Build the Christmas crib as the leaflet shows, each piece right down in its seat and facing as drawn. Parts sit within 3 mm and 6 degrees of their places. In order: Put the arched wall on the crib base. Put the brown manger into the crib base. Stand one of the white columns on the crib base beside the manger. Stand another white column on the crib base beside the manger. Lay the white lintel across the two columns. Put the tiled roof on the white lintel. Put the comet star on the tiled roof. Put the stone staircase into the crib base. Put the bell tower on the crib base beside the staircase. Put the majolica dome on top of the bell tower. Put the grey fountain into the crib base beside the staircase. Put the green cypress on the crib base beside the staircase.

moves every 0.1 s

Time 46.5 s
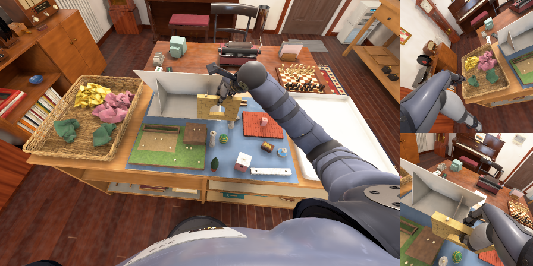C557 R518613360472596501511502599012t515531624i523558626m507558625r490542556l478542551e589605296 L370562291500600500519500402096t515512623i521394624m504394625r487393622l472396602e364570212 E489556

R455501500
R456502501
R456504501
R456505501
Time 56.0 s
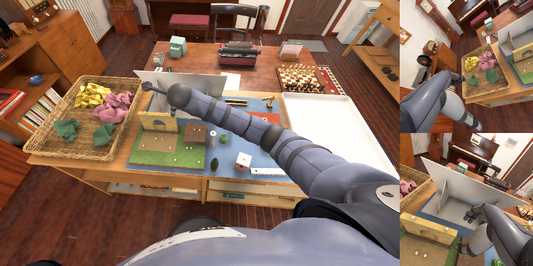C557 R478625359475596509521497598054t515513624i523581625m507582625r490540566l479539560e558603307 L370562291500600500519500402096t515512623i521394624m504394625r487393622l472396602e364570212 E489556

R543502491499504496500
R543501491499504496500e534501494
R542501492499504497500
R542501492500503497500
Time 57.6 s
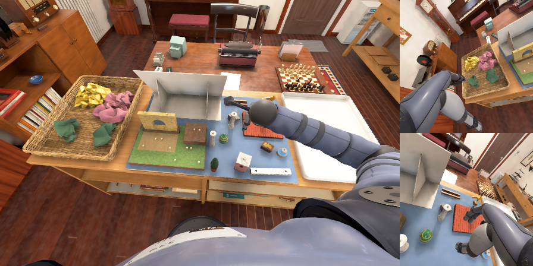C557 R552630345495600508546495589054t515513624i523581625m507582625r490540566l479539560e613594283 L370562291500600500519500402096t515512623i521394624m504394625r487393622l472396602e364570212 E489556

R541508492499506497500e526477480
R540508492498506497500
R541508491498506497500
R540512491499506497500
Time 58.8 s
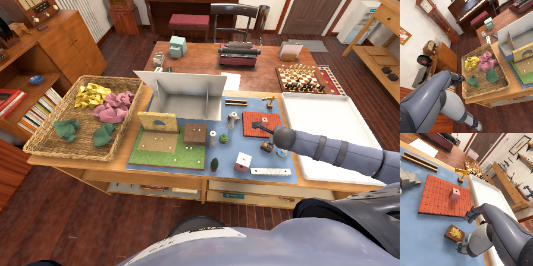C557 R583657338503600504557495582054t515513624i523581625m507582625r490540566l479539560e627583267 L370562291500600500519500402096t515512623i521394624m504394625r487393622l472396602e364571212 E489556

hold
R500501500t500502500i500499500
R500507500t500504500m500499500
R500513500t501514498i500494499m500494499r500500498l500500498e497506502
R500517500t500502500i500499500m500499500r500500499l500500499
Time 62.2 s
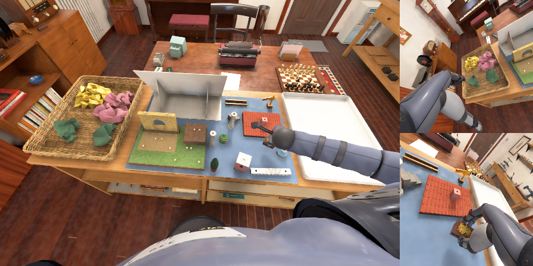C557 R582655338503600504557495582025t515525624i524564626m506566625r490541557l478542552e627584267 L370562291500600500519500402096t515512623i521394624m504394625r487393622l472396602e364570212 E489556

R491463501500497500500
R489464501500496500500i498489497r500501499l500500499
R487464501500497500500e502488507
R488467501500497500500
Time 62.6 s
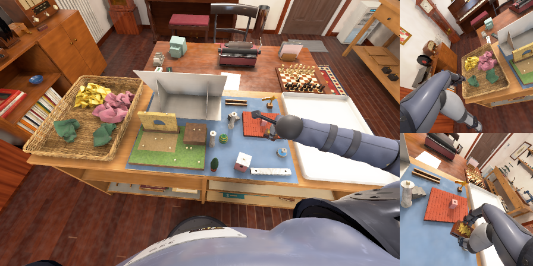C557 R577639339503600505553494584025t515525624i524564626m506566625r490542556l478542551e628578269 L370562291500600500519500402096t515512623i521394624m504394625r487393622l472396602e364570212 E489556

R492480501
R498493500499499500500
hold
hold
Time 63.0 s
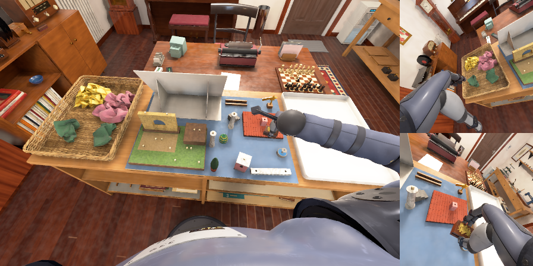C557 R576636338503600504552495585025t515525624i523564626m506566625r490542556l478542551e628577270 L370562291500600500519500402096t515512623i521394624m504394625r487393622l472396602e364570212 E489556

hold
hold
R482497501500497500500
R464494502500494500500
R456493503500492500500
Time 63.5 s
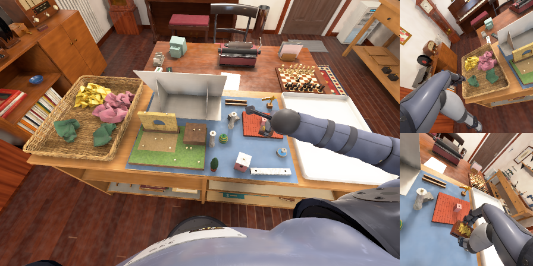C557 R568635339502600504548495588025t515525624i523564626m506566625r490542556l478542551e625582274 L370562291500600500519500402096t515512623i521394624m504394625r487393622l472396602e364570212 E489556

R457493503500492500500
R457494503500493500500
R457495503500494500500
R457496503501495500500e468521523
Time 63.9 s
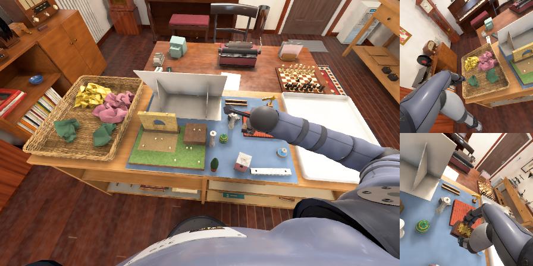C557 R549632340502600504539495592025t515525624i523564626m506566625r490542556l478542551e613595283 L370562291500600500519500402096t515512623i521394624m504394625r487393622l472396602e364570212 E489556

R458497503501494500500
R458498503500494500500
R457499504500494500500
R457500504500495501500
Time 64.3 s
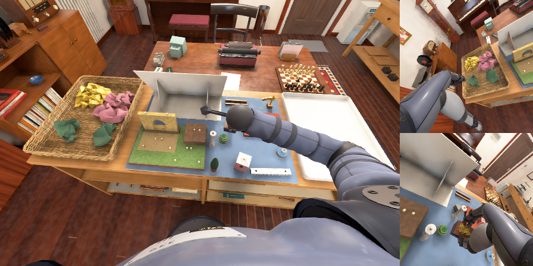C557 R531631342502600505530495595025t515525624i523564626m506566625r490542556l478542551e598602292 L370562291500600500519500402096t515512623i521394624m504394625r487393622l472396602e364571212 E489556

R457500503500495501500e464509518
R457500502500496500500
R457500503500496500500
R457500503500496500500
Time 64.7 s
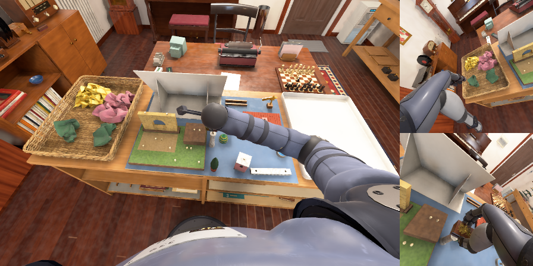C557 R512631344501600505524495597025t515525624i523564626m506566625r490542556l478542551e582606299 L370562291500600500519500402096t515512623i521394624m504394625r487393622l472396602e364570212 E489556

R458500502500496500500
R459500503500495501500e466499511
R458501503500495501500
R458503504501495501500
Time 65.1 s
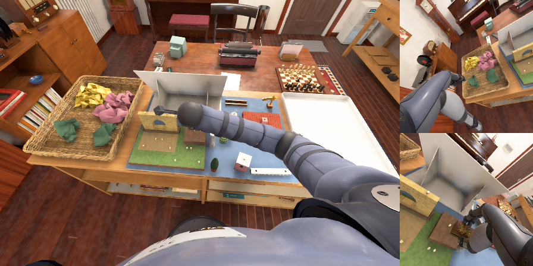C557 R493632345501600505517495598025t515525624i523564626m506566625r490542556l478542551e566607304 L370562291500600500519500402096t515512623i521394624m504394625r487393622l472396602e364571212 E489556

R458505504501496500500
R459507503500498500500
R458509502e463496502
R459512503
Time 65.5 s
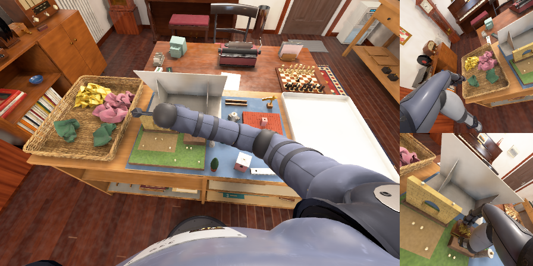C557 R475635347501600505514495599025t515525624i523564626m506566625r490542556l478542551e549606305 L370562291500600500519500402096t515512623i521394624m504394625r487393622l472396602e364571212 E489556

R461514503
R462517503e466495497
R463519503e468488502
R468525503e472485503
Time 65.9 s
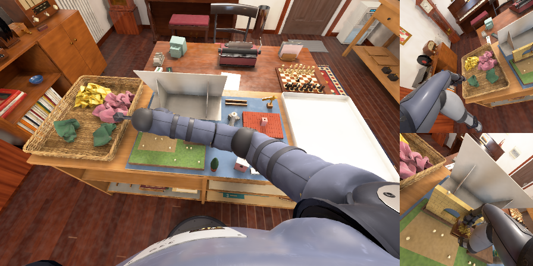C557 R458642348501600505514495599025t515525624i523564626m506566625r490542556l478542551e534602305 L370562291500600500519500402096t515512623i521394624m504394625r487393622l472396602e364570212 E489556

R475531504e476486501
R486537504e484490500
R496538503e491495500
R501524502
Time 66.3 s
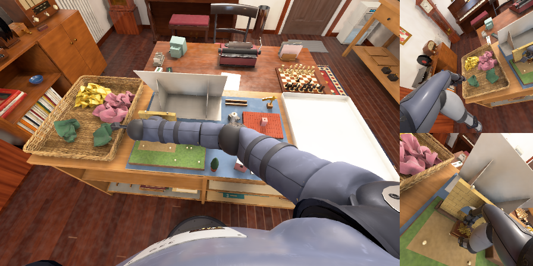C557 R451657350501600505514495599025t515525624i523564626m506566625r490542556l478542551e526598305 L370562291500600500519500402096t515512623i521394624m504394625r487393622l472396602e365571212 E489556

R502508501
hold
hold
R500501499
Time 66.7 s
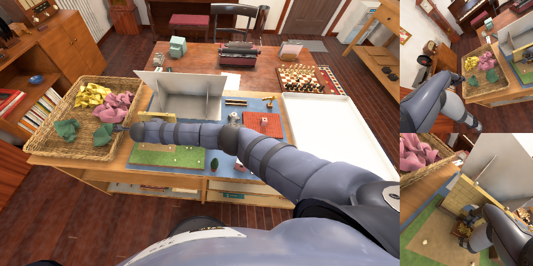C557 R451659350500600505514495599025t515525624i523564626m506566625r490542556l478542551e526598305 L370562291500600500519500402096t515512623i521394624m504394625r487393622l472396602e364571212 E489556

R501501499499500500500
R501502499
R501502500
R500502500
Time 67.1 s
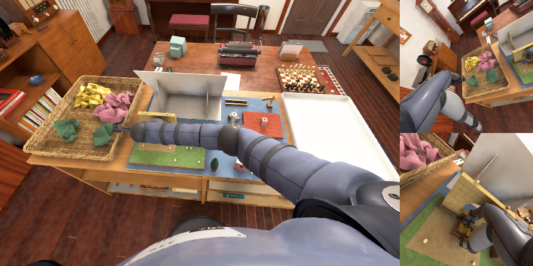C557 R451660350500600504514496599025t515525624i523564626m506566625r490542556l478542551e526599304 L370562291500600500519500402096t515512623i521394624m504394625r487393622l472396602e364571212 E489556

R500502500
R500502500
R500503500
R501503500
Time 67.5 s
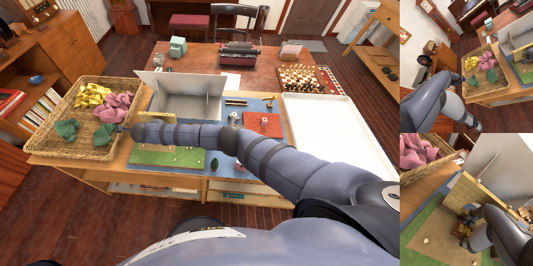C557 R451661350500600504514496599025t515525624i523564626m506566625r490542556l478542551e525599304 L370562291500600500519500402096t515512623i521394624m504394625r487393622l472396602e364571212 E489556

R501502500
R501503500t501518495r499501500
hold
hold
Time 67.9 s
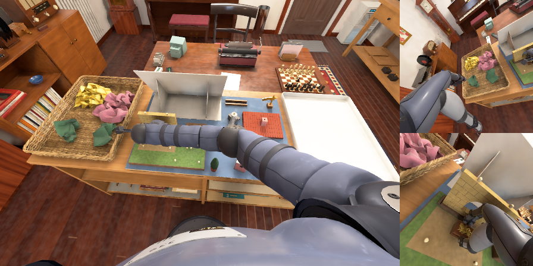C557 R451662350500600504514496599025t515525624i523564626m506566625r490543556l478542551e525599304 L370562291500600500519500402096t515512623i521394624m504394625r487393622l472396602e364571212 E489556

R501501500
hold
hold
R501500499t500514497i499492498m500495499
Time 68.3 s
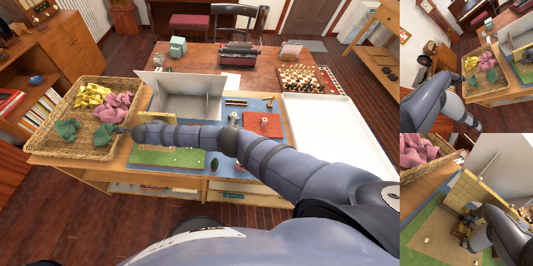C557 R451663350500600504514496599025t515525624i523564626m506566625r490543556l478542551e525599304 L370562291500600500519500402096t515512623i521394624m504394625r487393622l472396602e364571212 E489556

Rt500505499i500497499m500498499
R501500499t500499500i500501500m500501500
Rt500498500i500502500m500502500
Rt500497500i499503500m500503500
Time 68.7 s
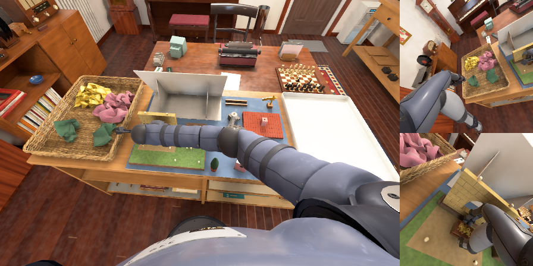C557 R451663349501600504514496599029t515523624i524567626m506568626r490543556l478542551e526600304 L370562291500600500519500402096t515512623i521394624m504394625r487393622l472396602e364571212 E489556

Rt500496500i500504500m500504500
Rt500493500i500510500m500507500r500498504l501498504
Rt500496500i500508500m500506500r500499503l500499503
Ri500505499r500498506l501498505
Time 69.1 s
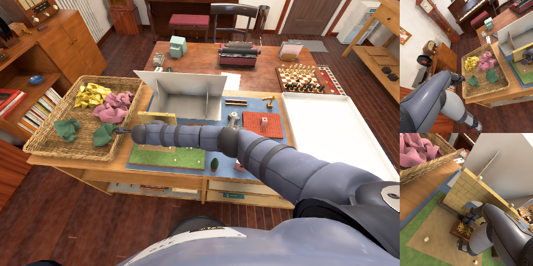C557 R451663349500600504514496599043t515518624i523576626m506575625r490542559l478540554e526600304 L370562291500600500519500402096t515512623i521394624m504394625r487393622l472396602e364571212 E489556

R500498500i500501499r500500504
R500485499t500498500i500501500m500502500r500500504l500500502
R500469499r500500502l500500502e506485514
R503461499i500501500r500500502e509477520
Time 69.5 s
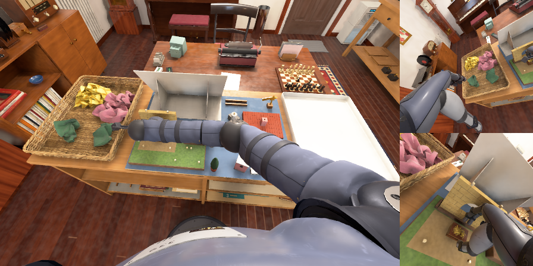C557 R451654349500600505514495599046t515516624i524577626m506577626r490541564l478539557e527597307 L370562291500600500519500402096t515512623i521394624m504394625r487393622l472396602e364570212 E489556

R508462498r500500502l501499502
R514468497499495500500l500500502
R519474496498488500500r500499501
R525480495498485499500l500500501e540490516
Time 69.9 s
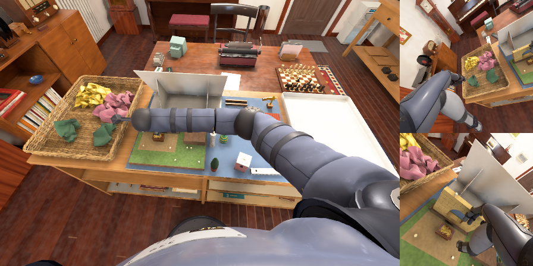C557 R458641347500600503502497600046t515516624i524577625m506577626r490541566l478539559e537591313 L370562291500600500519500402096t515512623i521394624m504394625r487393622l472396602e365570212 E489556

R529482495498484499500
R533484495498484500500
R536484495498485500500e550496503
R536488496498484500500
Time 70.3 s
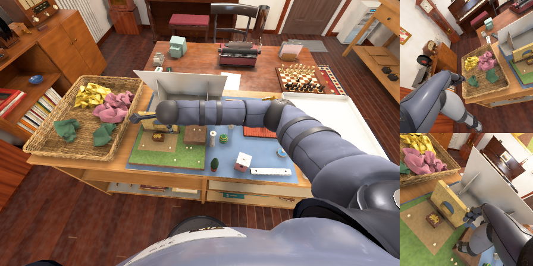C557 R472634345500600501479499598046t515516624i524577625m506577626r490540566l478539560e557588317 L370562291500600500519500402096t515512623i521394624m504394625r487393622l472396602e364571212 E489556

R533492497499484500500
R531495498499484500500
R531497499499483500500
R533499500500483499500
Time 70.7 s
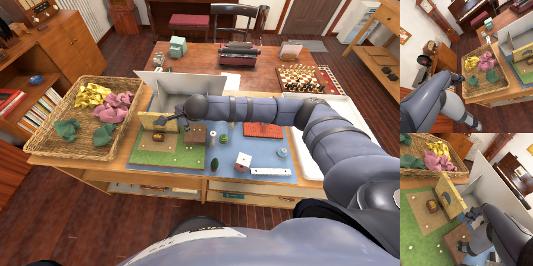C557 R486632344500600500455500589046t515516624i524577625m506577626r490540566l478539560e577585316 L370562291500600500519500402096t515512623i521394624m504394625r487393622l472396602e365571212 E489556

R534499500500483500500
R536498500499483500500e544483488
R537498501500484500500
R534499500500484500500
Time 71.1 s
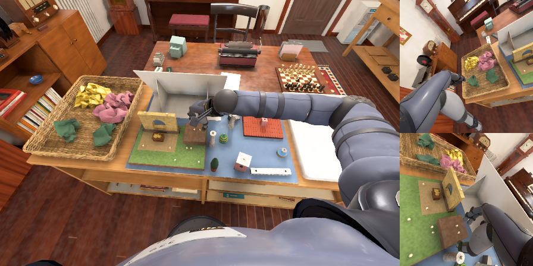C557 R502631344500600501434500575046t515516624i524577625m506577626r490540566l478539560e595578310 L370562291500600500519500402096t515512623i521394624m504394625r487393622l472396602e364570212 E489556

R530500499499483500500
R527501500499484500500
R524504500500486500500
R520514500500491500500
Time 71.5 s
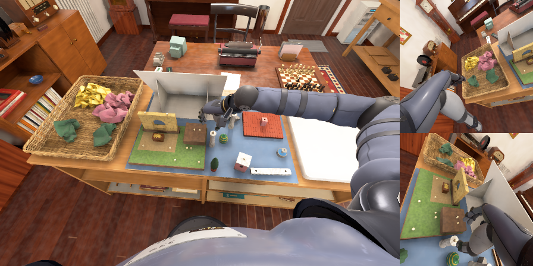C557 R513632344500600501419500559046t515516624i524577625m506577626r490540566l478539560e607573304 L370562291500600500519500402096t515512623i521394624m504394625r487393622l472396602e364570212 E489556

R515525501
R509522500
hold
hold
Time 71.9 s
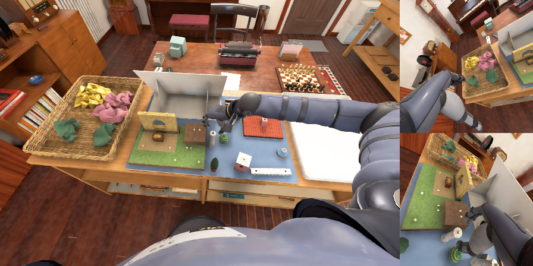C557 R516639344500600500418500558046t515516624i524577625m506577626r490540566l478539560e609575301 L370562291500600500519500402096t515512623i521394624m504394625r487393622l472396602e364570212 E489556

hold
hold
R500509500t500503500i500498500m500498500
R500518500t501505500e497504501
R500521500t500502500i500498500m500498500
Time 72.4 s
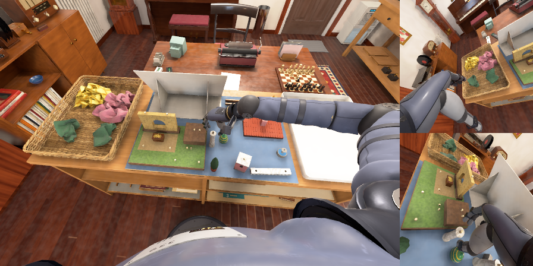C557 R516643344500600500419500558043t515518624i524576625m506576625r490540566l478539560e608576301 L370562291500600500519500402096t515512623i521394624m504394625r487393622l472396602e364571212 E489556

R500518500t501506499i500497500m500496499l500500499
R499512499t500499500i500499500m500499500l501500500
hold
Ri500501500
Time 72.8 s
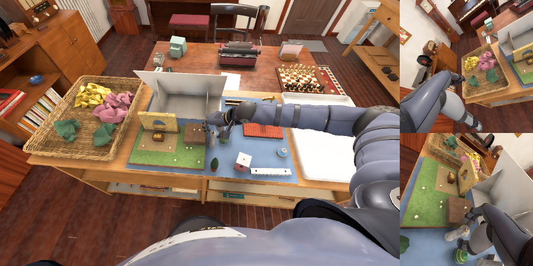C557 R516648344500600500419500558040t515519624i524574625m506574625r490540566l479539559e607578301 L370562291500600500519500402096t515512623i521394624m504394625r487393622l472396602e364571212 E489556

Rt500499500m500501500
Rt500504500i500496500m500496500
Rt500505500m500495500
Rt500505500i500495500m500495500
Rt500504500i500495500m500495500
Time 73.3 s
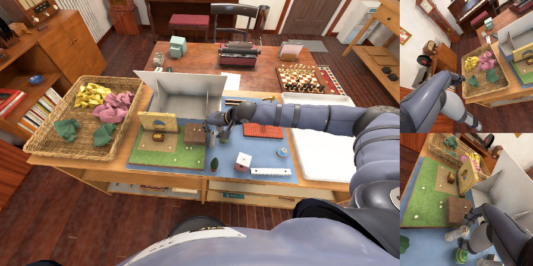C557 R516648344500600500419500558032t515523624i524570625m506570625r490540566l479539560e607578301 L370562291500600500519500402096t515512623i521394624m504394625r487393622l472396602e364571212 E489556

Rt500504500i500495500m500495500
Rt500504500i500495500m500495500
Rt500504500i500495500m500495500
Rt500504500i500495500m500495500
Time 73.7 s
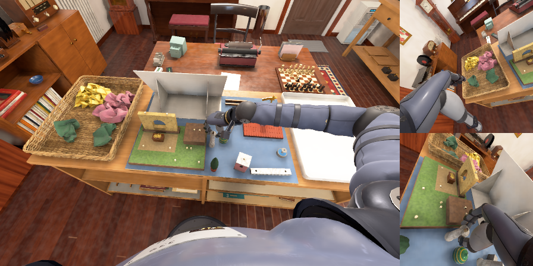C557 R516648344500600500419500558022t515527625i524564625m506564626r490540566l479539560e607578301 L370562291500600500519500402096t515512623i521394624m504394625r487393622l472396602e364571212 E489556

Rt500499500i500495500m500500499
Rt500505499i500499500m500498499
Rt501511497i499498499m500496498r500500498l500501498
Rt501515496i499496498m500494498r500500497l500500497
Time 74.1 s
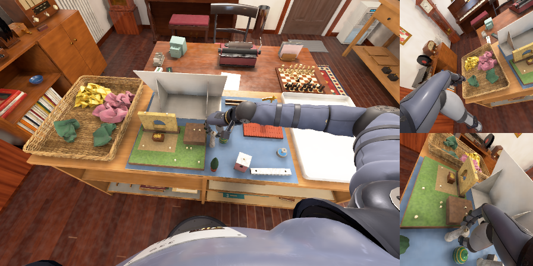C557 R516648344500600500419500558020t515528624i524563626m507563625r490540565l479539559e607578301 L370562291500600500519500402096t515512623i521394624m504394625r487393622l472396602e364571212 E489556

Rt501510497i499496498
R500498500t500510498i499494498m499493498r500500497l501500497
R500490500r500500497
R500482500l501501498
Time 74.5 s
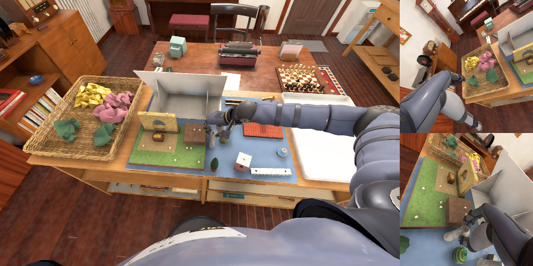C557 R516647343500600500419500558019t515529624i523562625m506562625r490540561l479539555e608577301 L370562291500600500519500402096t515512623i521394624m504394625r487393622l472396602e364571212 E489556

R499478499t501512497r500501497l500500498
R498478497l500500498
R497478496r500501497l500500498
R495479496t501513496l500501498
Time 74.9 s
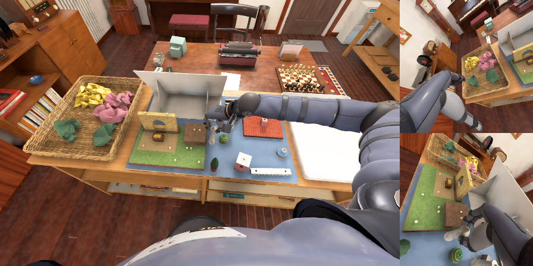C557 R515637343500600500419500558019t515529624i523562625m506562625r490541558l479540553e609574301 L370562291500600500519500402096t515512623i521394624m504394625r487393622l472396602e364571212 E489556

R495479496t501515496i499494498m500493497r500501498
R496480495l500501499
R498488496i499493498r500501499l500501499
R499496499r500501499
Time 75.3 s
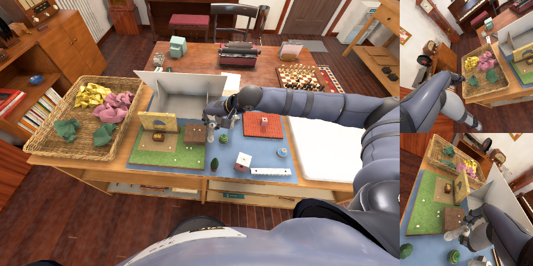C557 R513630341500600500419500558018t515529624i523562625m506562625r490542556l478541551e609571302 L370562291500600500519500402096t515512623i521394624m504394625r487393622l472396602e364571212 E489556

hold
hold
hold
hold
R483499497
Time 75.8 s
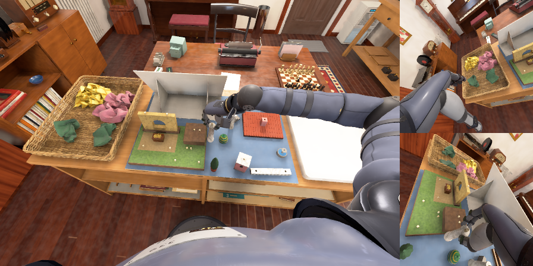C557 R513630341500600500419500558018t515529624i523562625m506562625r490542556l478541551e609571302 L370562291500600500519500402096t515512623i521394624m504394625r487393622l472396602e364571212 E489556

R467498495e475506519
R459498494501500500500
R459499494
R460499493501500499500
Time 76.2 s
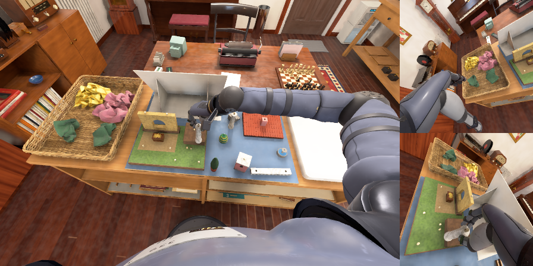C557 R498629339500600501419500558018t515529624i523562625m506562625r490542556l478541551e597575310 L370562291500600500519500402096t515512623i521394624m504394625r487393622l472396602e364570212 E489556

R461498494
R461498495501500500500
R461499496
R460500498e462503511
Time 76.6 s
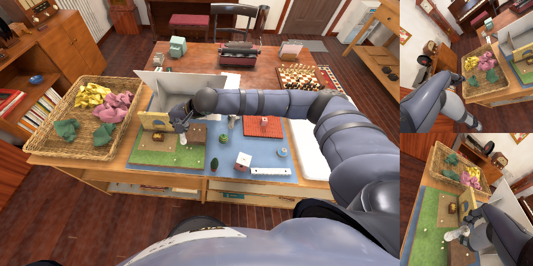C557 R480628337501600502418500558018t515529624i523562625m506562625r490542556l478541551e581579317 L370562291500600500519500402096t515512623i521394624m504394625r487393622l472396602e364570212 E489556

R460501499
R460501500501500500500
R461501500
R461500502
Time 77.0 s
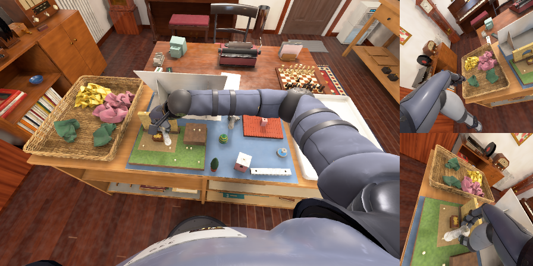C557 R463630337501600502419500558018t515529624i523562625m506562625r490542556l478541551e563581320 L370562291500600500519500402096t515512623i521394624m504394625r487393622l472396602e364571212 E489556

R461501503
R461502503e461498500
R461502503
R462503502
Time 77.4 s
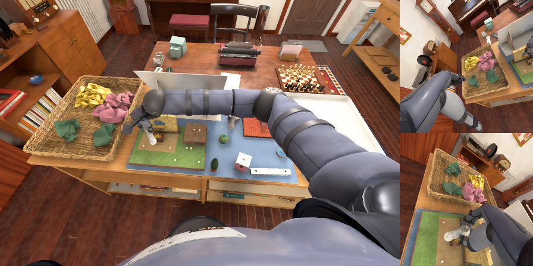C557 R446631338502600502419500558018t515529624i523562625m506562625r490542556l478541551e546580320 L370562291500600500519500402096t515512623i521394624m504394625r487393622l472396602e364571212 E489556

R464507502
R473518502
R484526501t500514496
R494520500
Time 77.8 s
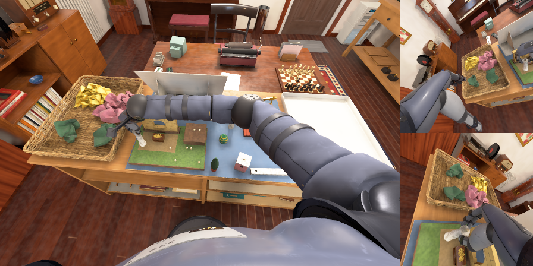C557 R434638339502600502419500558018t515529624i523562625m506562625r490542556l478541551e534583316 L370563291500600500519500402096t515512623i521394624m504394625r487393622l472396602e365571212 E489556

hold
hold
hold
R500501500
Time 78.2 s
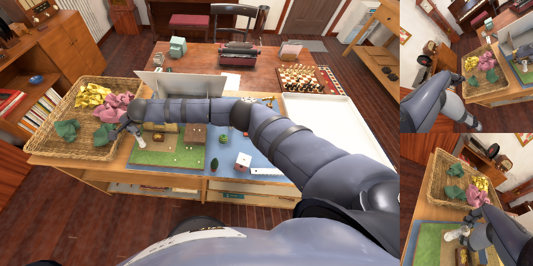C557 R433640339501600502419500558018t515529624i523562625m506562625r490542556l478541551e533585316 L370562291500600500519500402096t515512623i521394624m504394625r487393622l472396602e364571212 E489556

R500502500
R500502500
R500502500
R500502500
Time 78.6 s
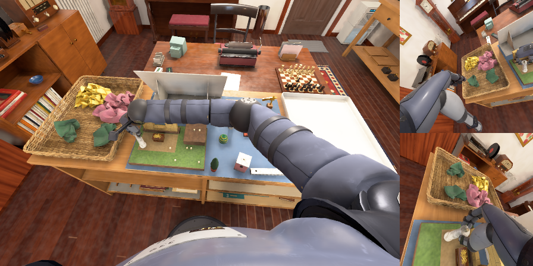C557 R433641339501600502419500558018t515529624i523562625m506562625r490542556l478541551e533585315 L370562291500600500519500402096t515512623i521394624m504394625r487393622l472396602e365571212 E489556

R500502500
R500503500
R500503499
R501502499
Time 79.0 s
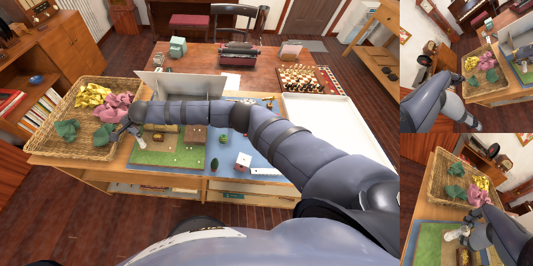C557 R433642339501600502419500558018t515529624i523562625m506562625r490542556l478541551e533586315 L370562291500600500519500402096t515512623i521394624m504394625r487393622l472396602e365571212 E489556

R501502500
R501503500
hold
R500501500
